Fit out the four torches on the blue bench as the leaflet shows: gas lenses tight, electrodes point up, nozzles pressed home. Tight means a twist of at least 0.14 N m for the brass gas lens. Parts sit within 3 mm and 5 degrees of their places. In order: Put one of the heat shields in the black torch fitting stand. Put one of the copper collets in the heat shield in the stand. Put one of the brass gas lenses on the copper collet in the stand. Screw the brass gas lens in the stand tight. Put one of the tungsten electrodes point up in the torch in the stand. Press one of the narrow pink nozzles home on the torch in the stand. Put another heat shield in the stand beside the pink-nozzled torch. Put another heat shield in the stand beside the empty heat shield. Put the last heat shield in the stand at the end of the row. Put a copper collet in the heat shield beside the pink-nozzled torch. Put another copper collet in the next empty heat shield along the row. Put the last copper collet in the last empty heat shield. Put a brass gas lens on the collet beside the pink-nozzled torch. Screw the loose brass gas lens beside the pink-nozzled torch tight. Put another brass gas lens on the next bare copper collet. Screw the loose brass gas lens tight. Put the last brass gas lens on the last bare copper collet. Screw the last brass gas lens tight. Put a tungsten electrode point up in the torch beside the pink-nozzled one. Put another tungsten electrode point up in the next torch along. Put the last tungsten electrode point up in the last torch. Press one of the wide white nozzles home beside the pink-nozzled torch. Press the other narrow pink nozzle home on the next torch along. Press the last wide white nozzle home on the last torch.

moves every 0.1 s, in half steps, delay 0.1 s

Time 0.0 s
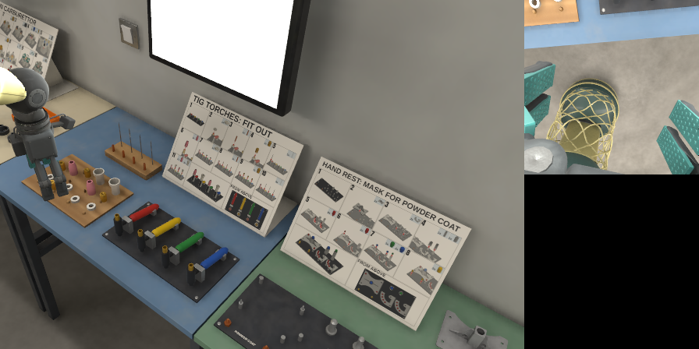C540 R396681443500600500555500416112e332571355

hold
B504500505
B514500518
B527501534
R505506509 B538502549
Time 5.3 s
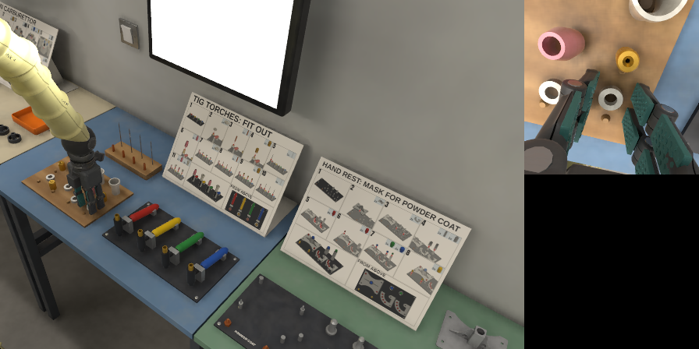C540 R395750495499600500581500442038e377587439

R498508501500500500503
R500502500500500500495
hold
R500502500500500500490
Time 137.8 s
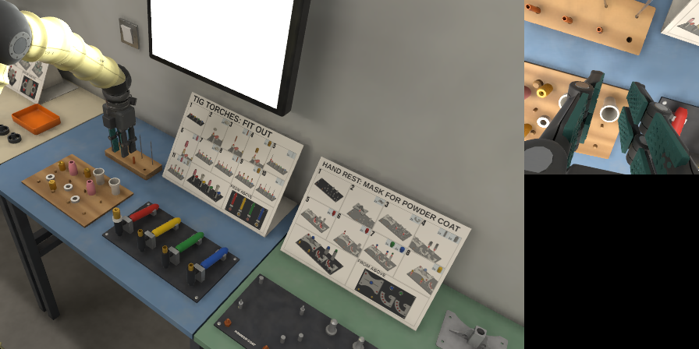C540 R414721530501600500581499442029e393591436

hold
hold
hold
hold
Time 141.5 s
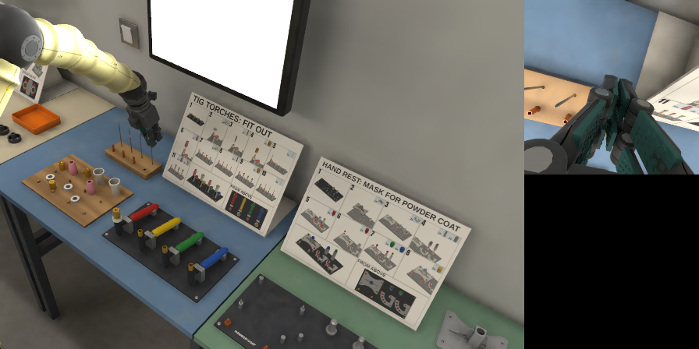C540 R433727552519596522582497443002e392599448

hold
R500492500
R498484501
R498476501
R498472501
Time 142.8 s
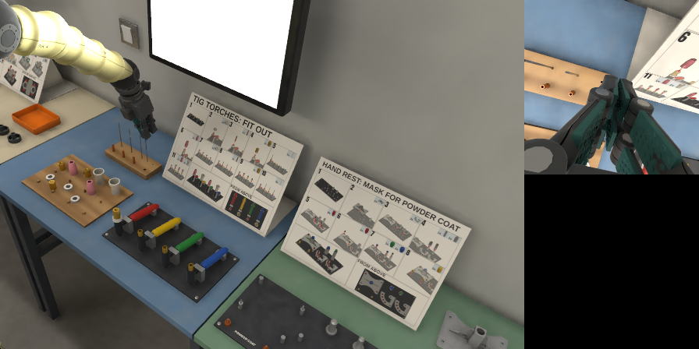C540 R430713542519596522582497443002e388590437

R481470417501502502500
R483470417
R485472416501500502500
R490472418
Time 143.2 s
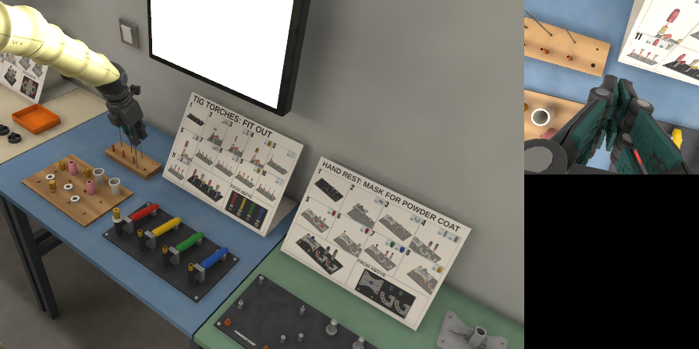C540 R427707524519595523581498442002e385580422

R496474418500500500500e494472419
R498474417500500500500
R497474415501500502500
R499476419
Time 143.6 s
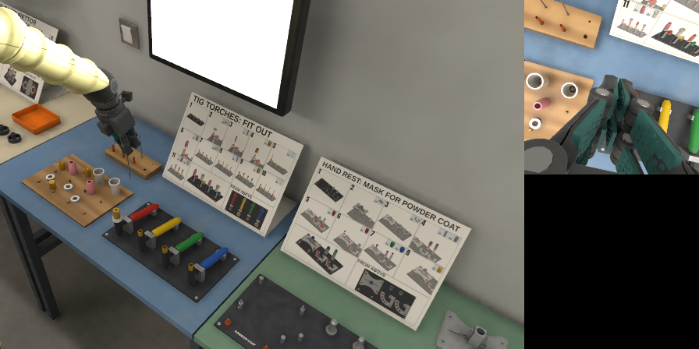C540 R425701505519595525582499442002e383573403

R499482441500500500500
R498488462
R498494473e501496470
R501494474e533504453
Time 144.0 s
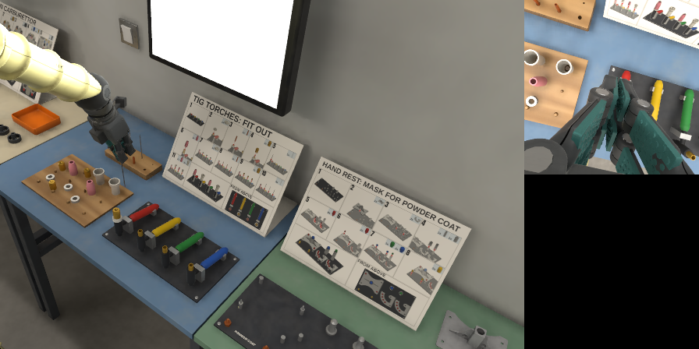C540 R425698493518595526582500442002e381570389

R499492470e576520430
R501492470501500502500e607536411
R502492465e621552402
R498492460e618562401
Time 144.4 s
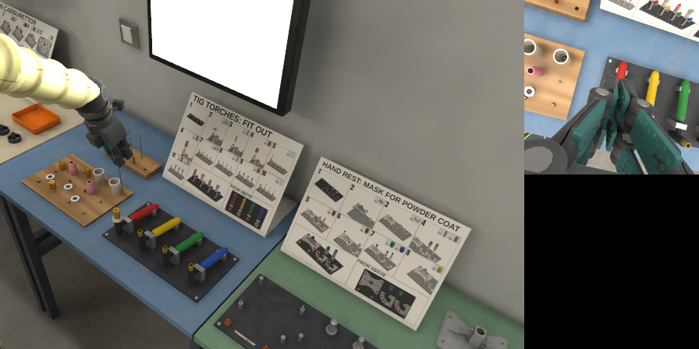C540 R425696487518595526582500442002e395574375

R496490456e608568407
R495496455e592568417
R496502456e578566429
R495506465e556552451
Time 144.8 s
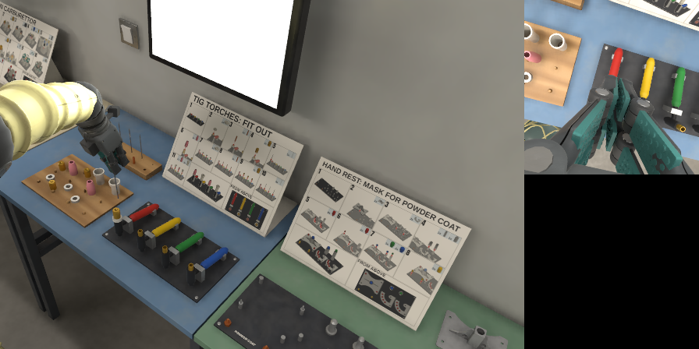C540 R425695477518595526582500442002e419588354

R495506476e535536469
R494504490
R497502497
Re502502499
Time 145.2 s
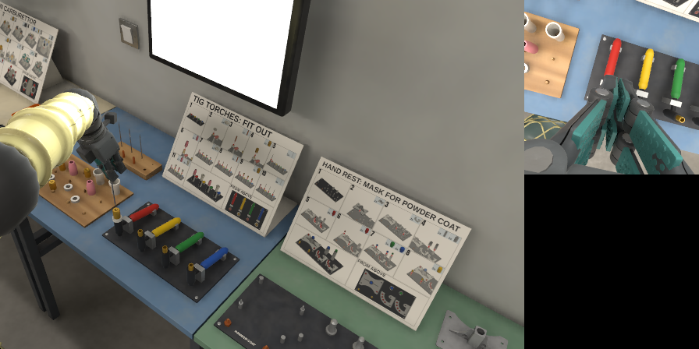C540 R424696472518595526582500442002e427597346

hold
hold
R498504501e511508500
R497508499e521516498
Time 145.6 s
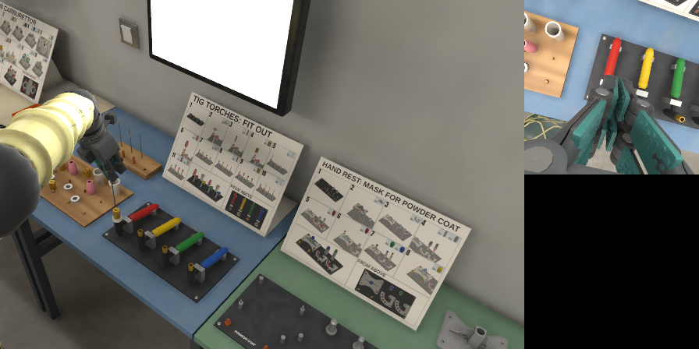C540 R424696472518595526582500442002e427597346

R499512498e523520498
R500510500e523522498
R500508500e523522498
R500506500e521520498
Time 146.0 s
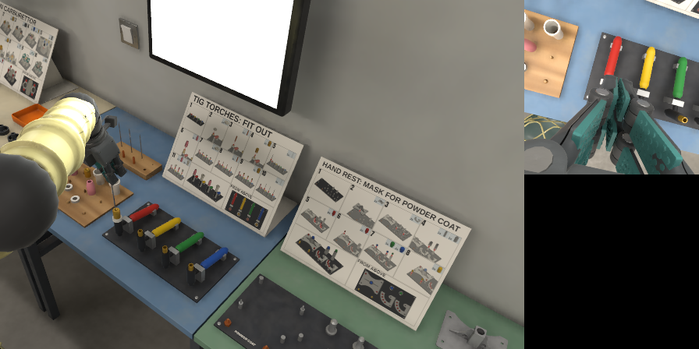C540 R424698472518595526582500442002e432601346

R498506501e521522498
R498506501e521522498
R500506500e521522498
R498506501e521522498
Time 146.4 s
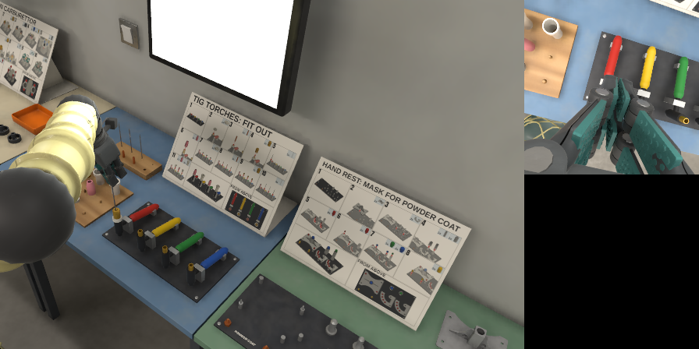C540 R424700472518595526582500442002e437606346

R498508501e520522501
R498508501e520522501
R500506500e519522499
R500506500e519522499
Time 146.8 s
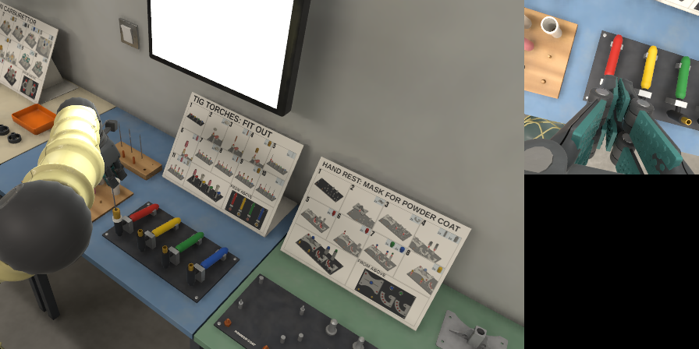C540 R424701472518595526582500442002e441611346

R498506501e520524501
R498506501e520524501
R498506501e517522500
R500506500e517522500
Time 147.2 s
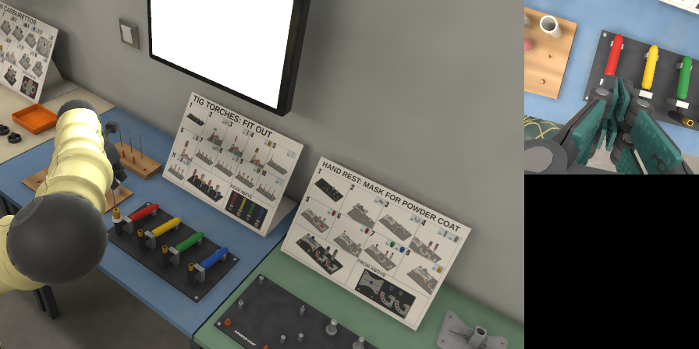C540 R424703472518595526582500442002e445616346

R500506500e517524500
R500506500e515522501
R500508500
R498506501
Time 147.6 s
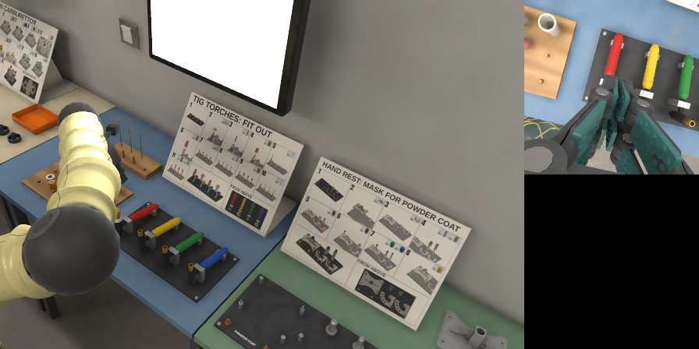C540 R424704472518595526582500442002e449621346

R498504501
R498506501
R498506501
R498506501
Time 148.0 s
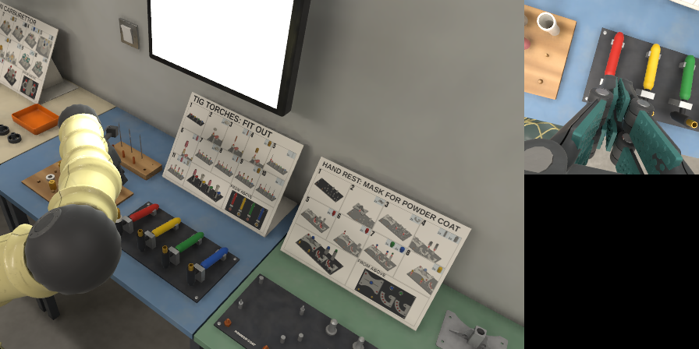C540 R424706472518595526582500442002e449621346

R498506501
R500506500
R500508500
R498508501
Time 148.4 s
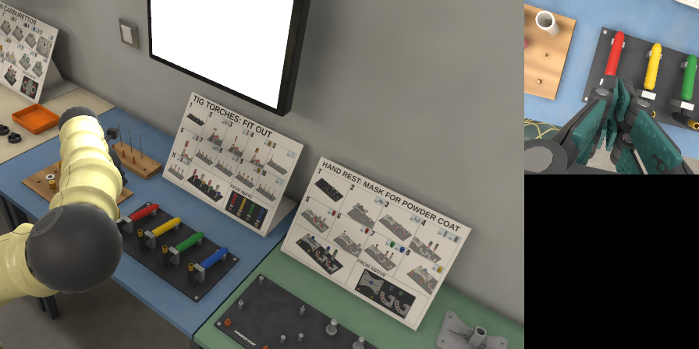C540 R424707472518595526582500442002e450621347

R498506501e505506502
R497506499
R499506498
R500506500
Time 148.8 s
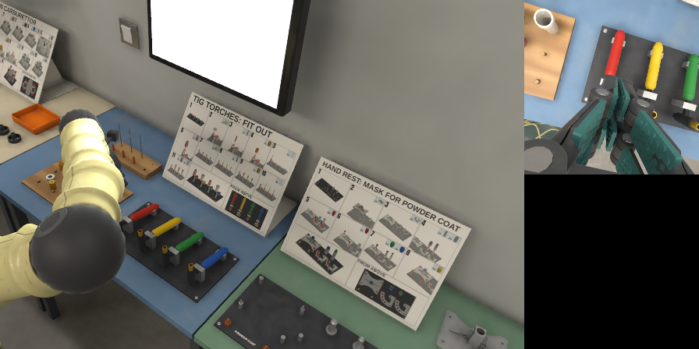C540 R424709472518595526582500442002e450622347

R498506501
R498504501
hold
R500500500
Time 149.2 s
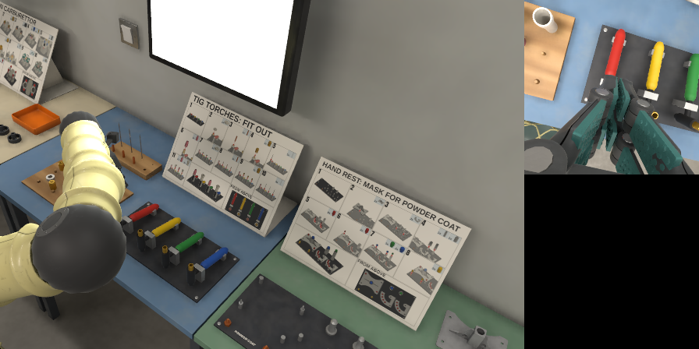C540 R424710472518595526582500442002e451622347

hold
hold
R498500501
R498504501
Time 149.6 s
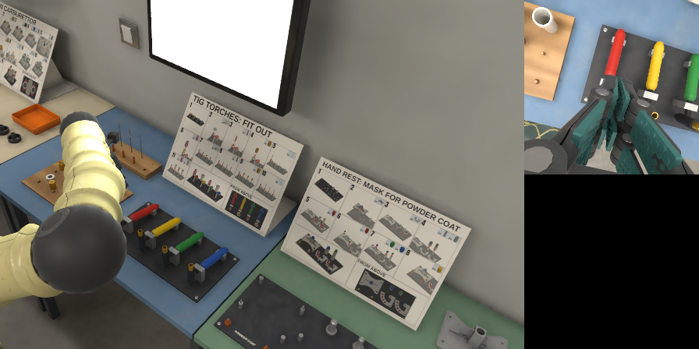C540 R424710472518595526582500442002e451622347

R498508501
R500510500
R500512500
R500510500
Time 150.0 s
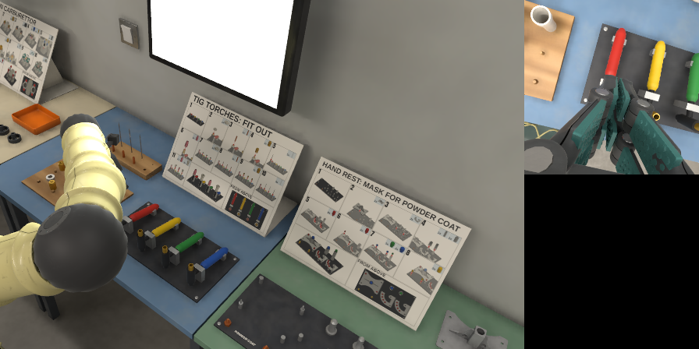C540 R424712472518595526582500442002e451622348

R498510501
R498510501
R498510501
R500510500
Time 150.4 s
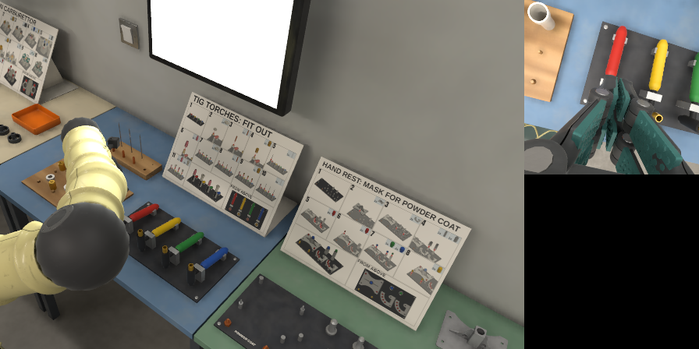C540 R424714472518595526582500442002e451623349

R500510500
R498510501
R498510501e506506504
R500510500
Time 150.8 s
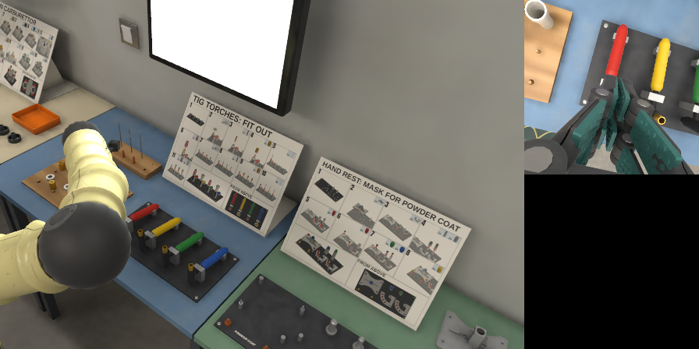C540 R424717472518595526581500442002e452623350

R499510498
R497510499
R498510501
R498498501
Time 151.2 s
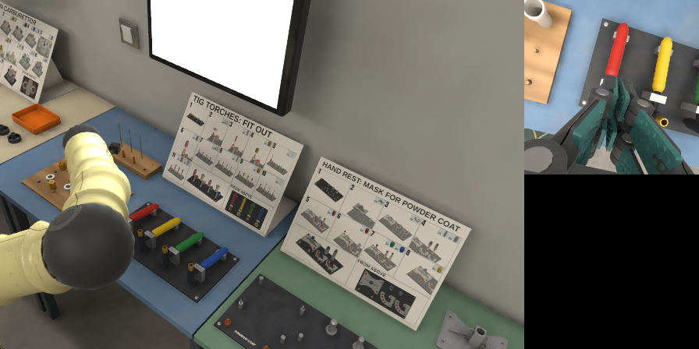C540 R424719472518595526582500442002e453624350

hold
hold
hold
hold
hold
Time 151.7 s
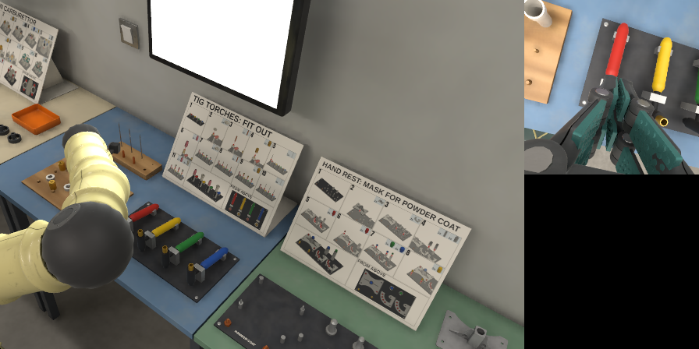C540 R424718472518595526582500442002e452624351

R499500498
hold
R499502498
hold
R498504501
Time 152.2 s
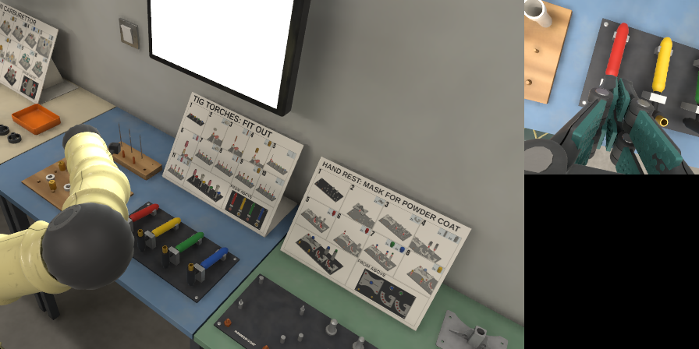C540 R424718472518595526582501442002e452624350

R497504499
R497504499
R497504499
hold
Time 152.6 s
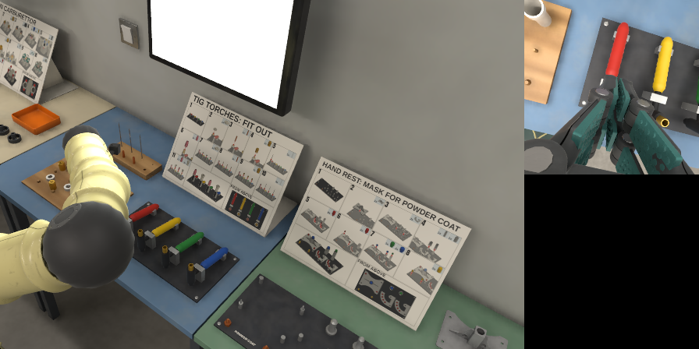C540 R424719472518595526582500442002e452624351

R497504499
R497504499
R499504498
R499506498
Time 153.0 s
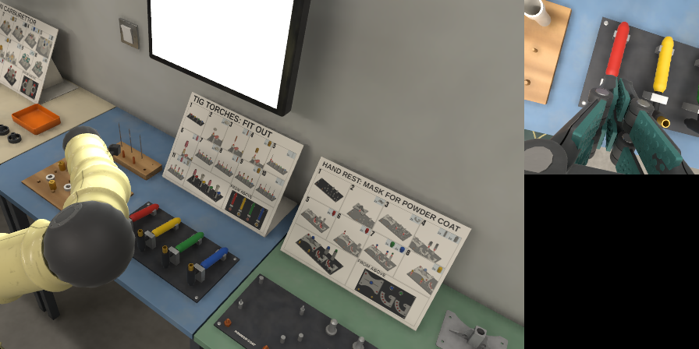C540 R424720472518595526582500442002e452624351

hold
R497504499
R498504501
hold
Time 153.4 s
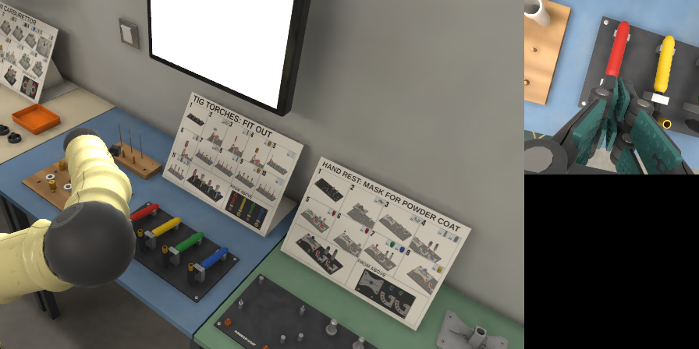C540 R424721472518595526581500442002e453624351

R499502498
R499502498
R497504499
hold
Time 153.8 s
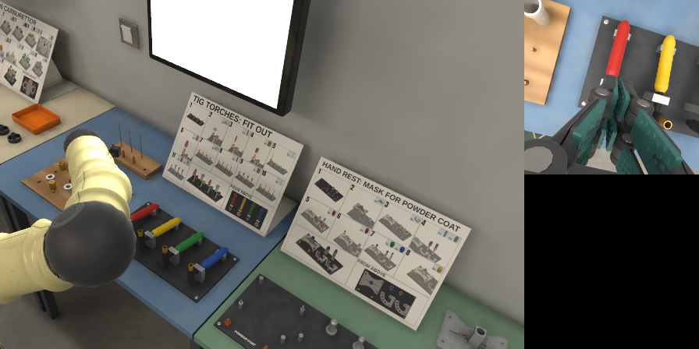C540 R424721472518595526581500442002e453624351

R500500500
hold
hold
hold
hold
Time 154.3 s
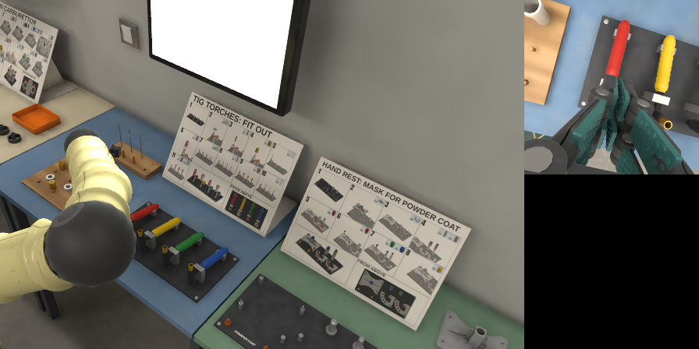C540 R424721472518595526582500442002e453624352

hold
R497500499500500500516
hold
hold
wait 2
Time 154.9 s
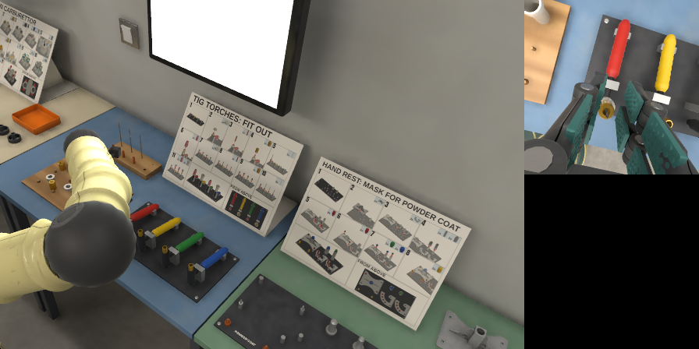C540 R424721472518595526581501442022e453624351

hold
R500486500
R499472503499500498504
R491460510
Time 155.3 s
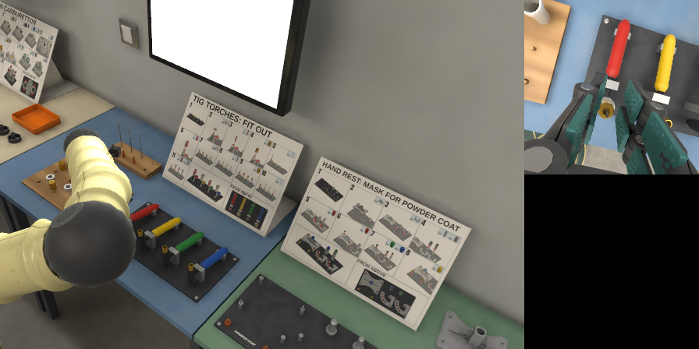C540 R424720472518595526582500442022e452624351

R480458521498500501504
R465474542493500505500e486466557
R450494560490500508505
R444510571487500509500
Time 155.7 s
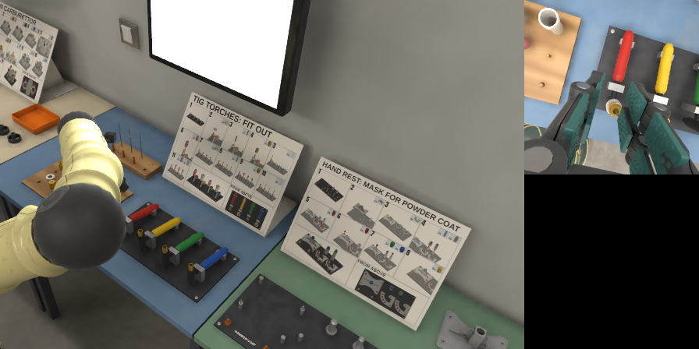C540 R420713477517596524582500442027e449617357

R442514572487500509504e483474616
R442514567488500509500
R444516567489500511500e483492605
R442514567489500511500
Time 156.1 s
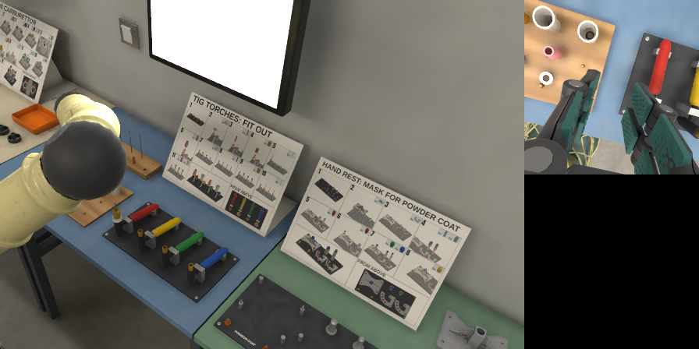C540 R407715492511598514581499442036e444610382

R444516567489500511500e483504601
R447526563488500509500
R455538556490500508505e488522590
R468548540494500507500
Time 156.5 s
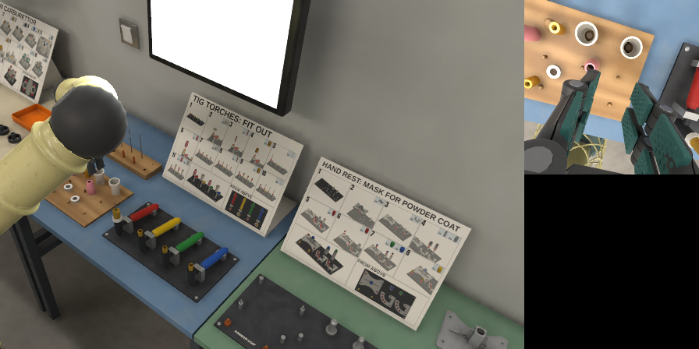C540 R395719506504600504581499442036e439610405

R485554521496500506500
R494550507499500503497e506522532
R499544503
R500532500
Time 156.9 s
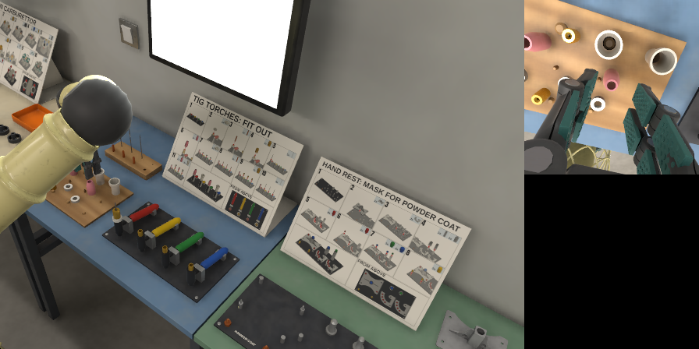C540 R390730512500600500581500442038e439616418

R500522500
R500510500
R500504500
hold
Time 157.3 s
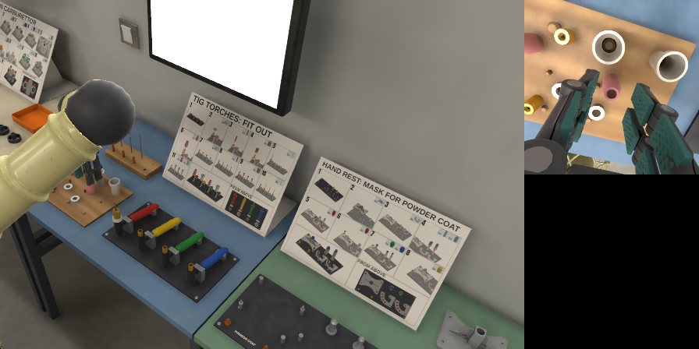C540 R391736512500600500581500442038e439617420

hold
R499508498500500500503
R499520498500500500497
R499534498e507518512
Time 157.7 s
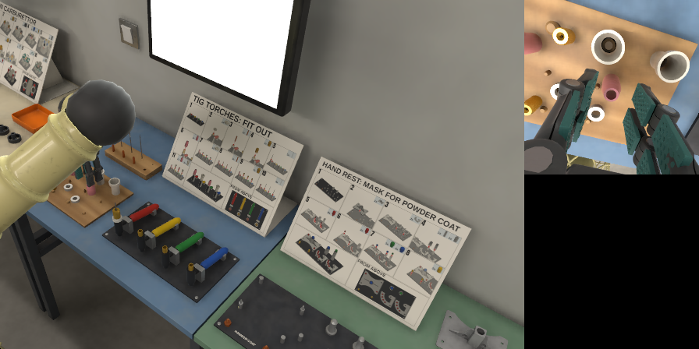C540 R391737512500600500581500442041e439617420

R500540500
R500540500
R498532501
R497524499
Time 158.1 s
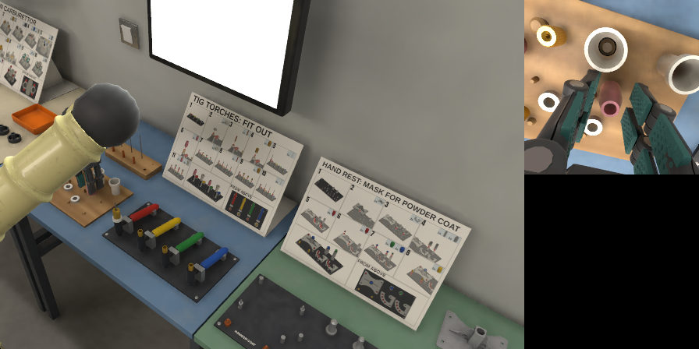C540 R391745512500600500581500442035e440621424

R499518498
R500510500
hold
R500504500500500500465
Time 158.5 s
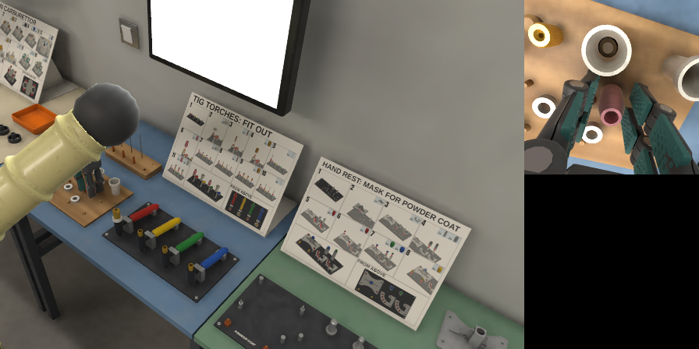C540 R390748512500600500581500442035e440622426

hold
hold
hold
hold
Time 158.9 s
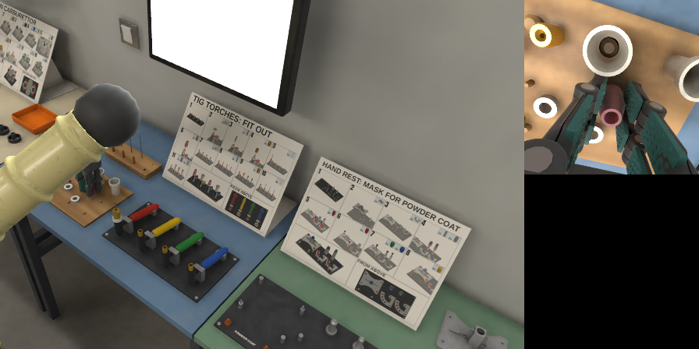C540 R390748512499600501581501442021e440622426

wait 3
R502492499e502500495
R502476499
R500458500
R498442501e499480475
R499428498
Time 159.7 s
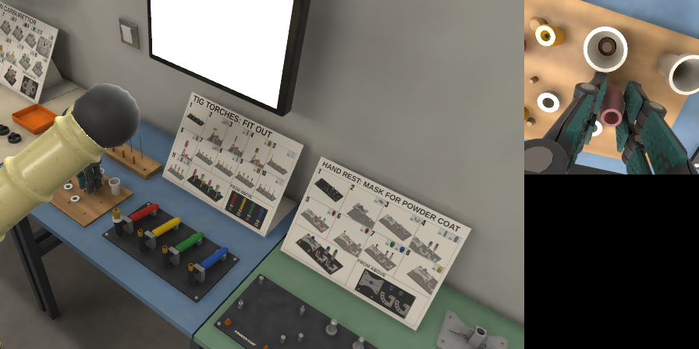C540 R391744512500600500581500442021e440620423

R504418494e501472457
R515422479
R527430464
R536442450e520490417
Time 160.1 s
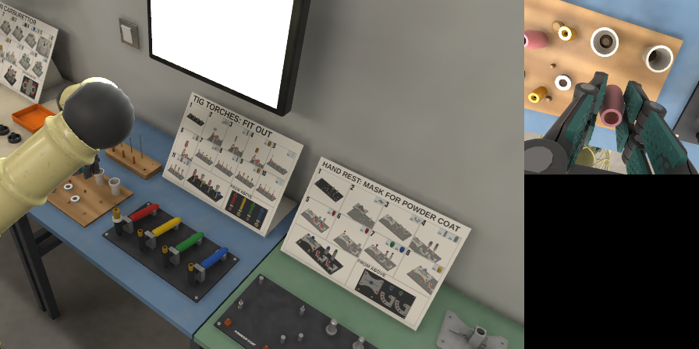C540 R392727510500600501581500442021e440615413

R543452440
R547458439
R546458437e522502412
R546464437
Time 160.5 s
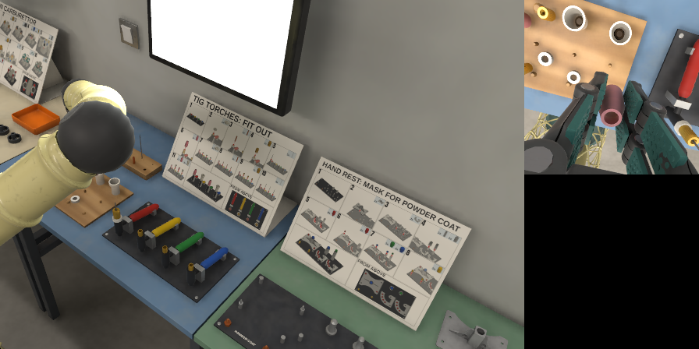C540 R401715497500600501581501442021e444613394

R550472436
R550482434e521522415
R546490435
R541498439
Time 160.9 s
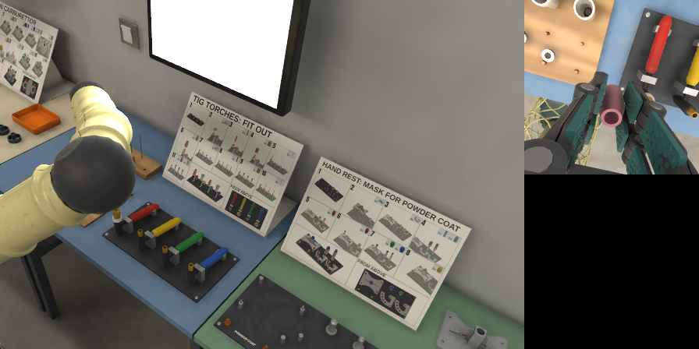C540 R412709483500600501581501442021e449616374

R537500447e515528434
R530506456
R522512468
R512516482
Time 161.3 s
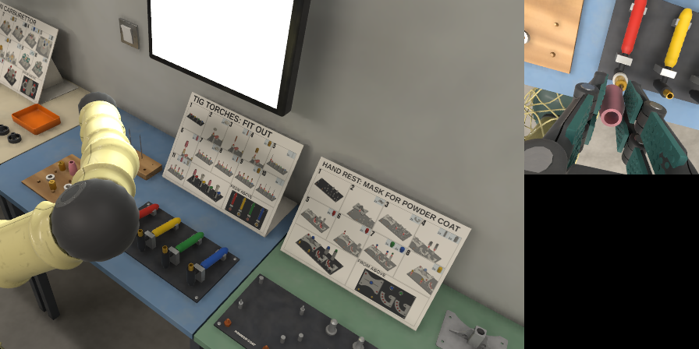C540 R420709471500600501581501442021e453622359

R504516494
R500510500
R500504500
hold
